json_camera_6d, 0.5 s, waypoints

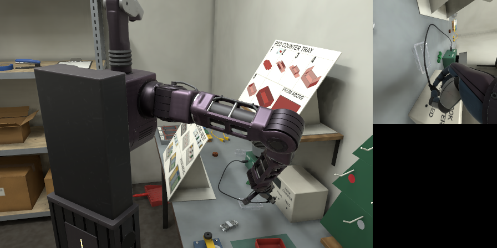R 303 277 1082, 60 73 33, -18 -28 94, 3, tips 11 27 91, 15 47 92, 6 38 53, -8 36 46, -18 35 43. Base. Camera 705, 1 -94 -35
{"arm": {"position": [0.303, 0.277, 1.082], "rotation": [-0.782, 0.622, 0.040, -0.176, -0.283, 0.943], "gripper": 0.003, "thumb": [0.011, 0.027, 0.091], "index": [0.015, 0.047, 0.092], "middle": [0.006, 0.038, 0.053], "ring": [-0.008, 0.036, 0.046], "little": [-0.018, 0.035, 0.043]}, "base": [0.000, 0.000, 0.000]}

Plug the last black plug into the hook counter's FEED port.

{"arm": {"position": [0.308, 0.287, 1.083], "rotation": [-0.810, 0.585, 0.047, -0.153, -0.288, 0.945], "gripper": 0.000, "thumb": [0.013, 0.036, 0.087], "index": [0.017, 0.039, 0.087], "middle": [0.006, 0.038, 0.053], "ring": [-0.008, 0.037, 0.046], "little": [-0.018, 0.035, 0.043]}, "base": [0.000, 0.000, 0.000]}
